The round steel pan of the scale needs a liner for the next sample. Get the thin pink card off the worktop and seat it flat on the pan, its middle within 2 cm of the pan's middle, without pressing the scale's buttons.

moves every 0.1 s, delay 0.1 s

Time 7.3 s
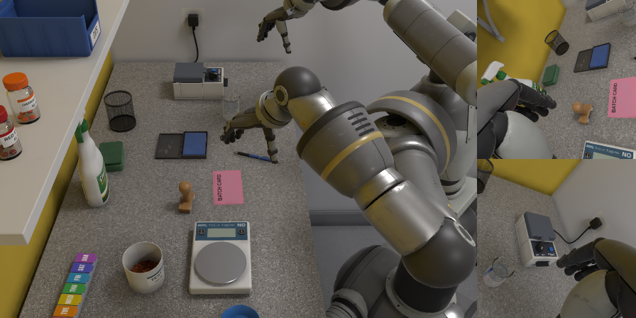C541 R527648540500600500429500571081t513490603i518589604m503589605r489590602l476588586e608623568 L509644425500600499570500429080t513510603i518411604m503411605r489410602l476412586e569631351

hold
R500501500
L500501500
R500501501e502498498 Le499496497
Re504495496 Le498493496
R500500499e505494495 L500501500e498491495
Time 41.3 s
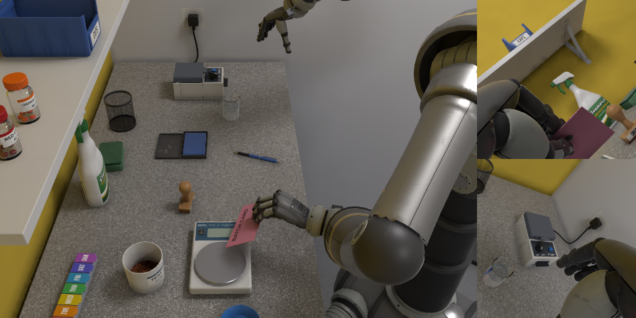C541 R527648540500600500429500571081t513490603i518589604m503589605r489590602l476588586e617596553 L511691425423560522553579469000t513467604i519456606m503457604r489459602l476460592e552630352

L471501476i497512495m500502499
L475503479
L479504482
L483505486
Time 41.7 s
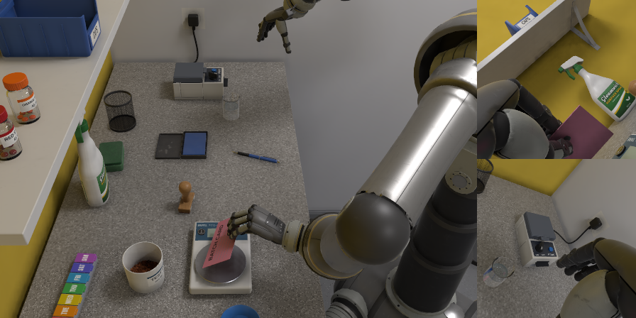C541 R527648540500600500429500571081t513490603i518589604m503589605r489590602l476588586e617596553 L499692415423560520553579469000t513467604i516456606m503457604r489460602l476460592e545621353

L488505490
L494503495
hold
L500500500
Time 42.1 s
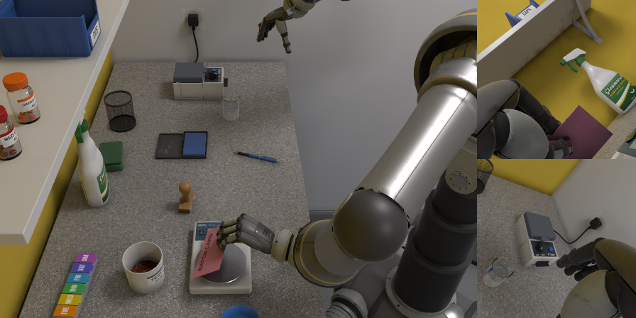C541 R527648540500600500429500571081t513490603i518589604m503589605r489590602l476588586e617596553 L494694412423560520554579469000t512467604i515456606m503457604r489460602l476460592e544620354

hold
L500501500t500487495m501502498r501501500
L502506500
L504511501
L507513500
L508512498
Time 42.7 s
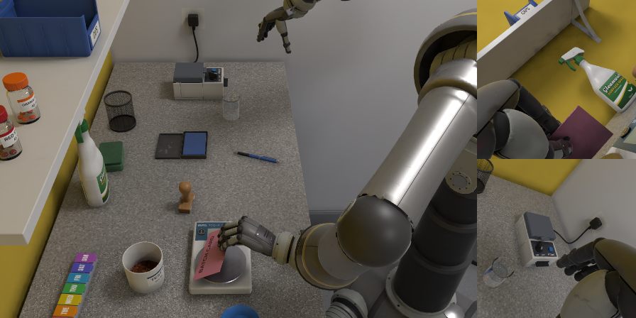C541 R527648540500600500429500571081t513490603i518589604m503589605r489590602l476588586e617596553 L495697412423560520554579469000t512467604i515456606m504457604r490459602l476460592e548625353

L505508498
L502503500
hold
hold
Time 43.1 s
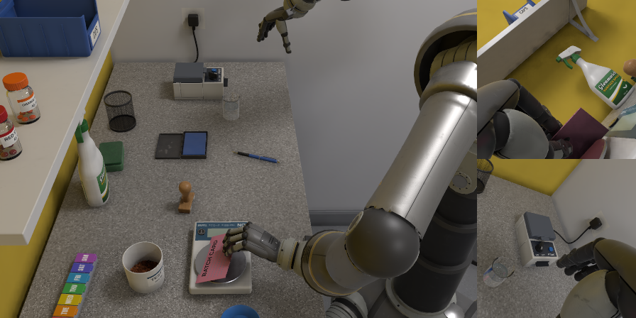C541 R527648540500600500429500571081t513490603i518589604m503589605r489590602l476588586e617596553 L497700411423560520554579469000t512467604i515456606m504457603r490459602l477460592e549627352

L500501500t500490496i501510496m500501499r500501499
Lt500497499i501503499m500501500
L501502499t501500500i500499500m500499500r500499500
L500503499t500500499l500499500
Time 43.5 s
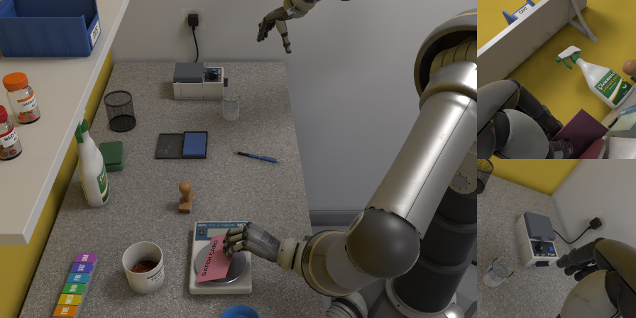C541 R527648540500600500429500571081t513490603i518589604m503589605r489590602l476588586e617596553 L497700412423560520554579469000t512468604i516456606m504457603r490459602l477460592e549627352

L500502499t500500499i499499500m500499500r500498500l500498500
L501501499t500501500m500498500r500498500
L503501500t500503500i499497499m500497500r500497500l500496500
L504501500t500507500i500489500m500492501r500493500l500493500
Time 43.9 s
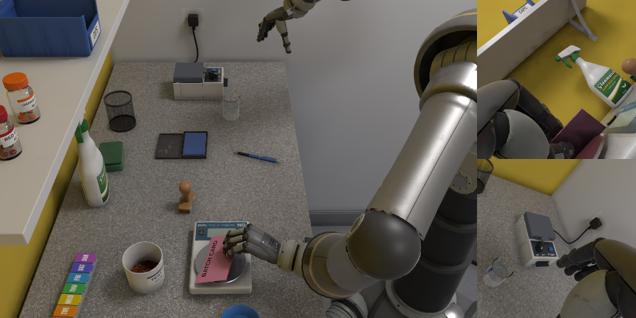C541 R527648540500600500429500571081t513490603i518589604m503589605r489590602l476588586e617596553 L498701411423560520553579469002t512470604i515454606m504455603r490457602l477458592e550628352

L507501499t500509500i501486499m500489501r500487500l500486500
L509500498t500509500i501489499m500491501r500490500l500486500
L512500497t500505501i501495500m500494501r500491500l500491500
L514499496i502499500r500495500l500494500
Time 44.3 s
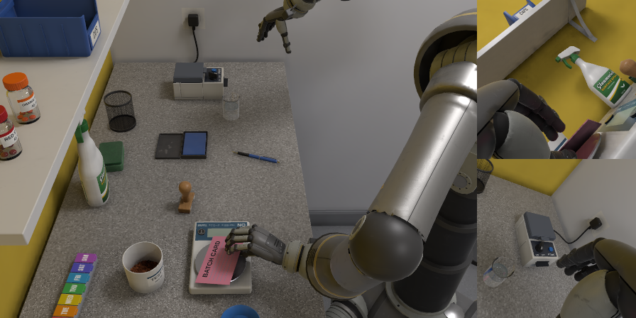C541 R527648540500600500429500571081t513490603i518589604m503589605r489590602l476588586e617596553 L500701411423560520554579469022t512478604i515442605m504445604r490446602l477446592e551628352

L516492495
L517484492m500499500
L515475487l500499500
L513470485
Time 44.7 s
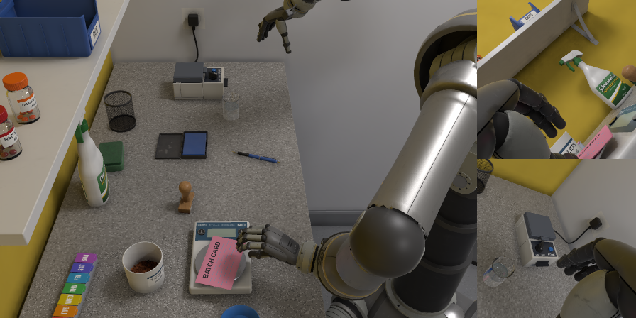C541 R527648540500600500429500571081t513490603i518589604m503589605r489590602l476588586e617596553 L507698408423560520554579469026t512480605i517441605m504442605r490441602l477440592e549623351

L509470486
L506471486e469467524
Re500499499 L504474487e478472519
L502479490e487478513
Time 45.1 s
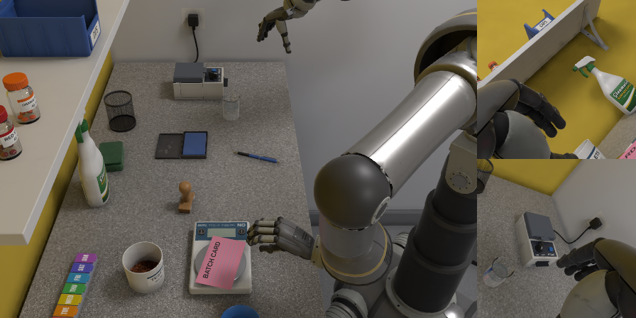C541 R527648540500600500429500571081t513490603i518589604m503589605r489590602l476588586e617595553 L512684401423561520554579469026t512480605i517441605m504442605r490441602l477440592e535606359

L500487493e494488508
Le499497502
hold
hold
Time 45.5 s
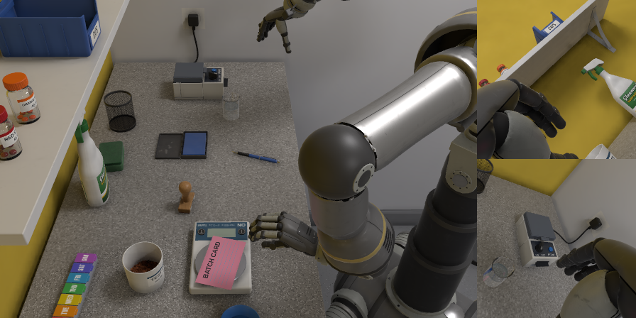C541 R527648540500600500429500571081t513490603i518589604m503589605r489590602l476588586e617595553 L512678398423560520554579469026t512480605i517441605m504442605r490441602l477440592e532600363

hold
hold
hold
hold
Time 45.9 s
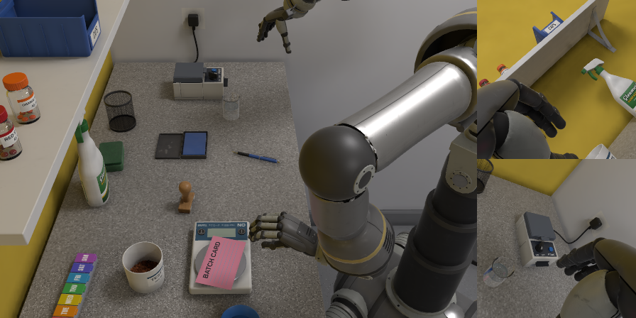C541 R527648540500600500429500571081t513490603i518589604m503589605r489590602l476588586e617595553 L512679398423560520554579469026t512480605i517441605m504442605r490441602l477440592e532600363

hold
hold
hold
hold
